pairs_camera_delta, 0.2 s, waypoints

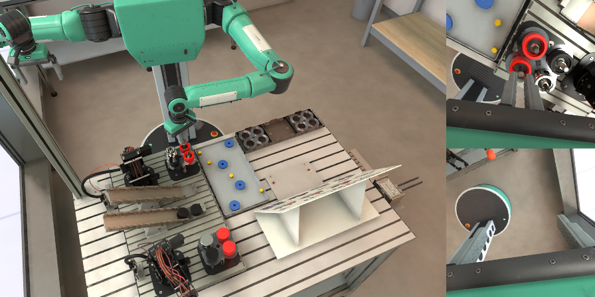R -633 -246 1173, 1 61 79, -98 17 -13, 110. L -150 -33 1264, 2 62 79, -74 54 -41, 12. Base. Camera 1926, -1 -62 -78

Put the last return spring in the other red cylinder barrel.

R: position x=+0 y=+0 z=+0 | L: position x=+1 y=+3 z=+5 rotation rx=-0.1 ry=+0.0 rz=+0.0 grip=-2 | base forward=+0 left=+0 turn_left=+0.0
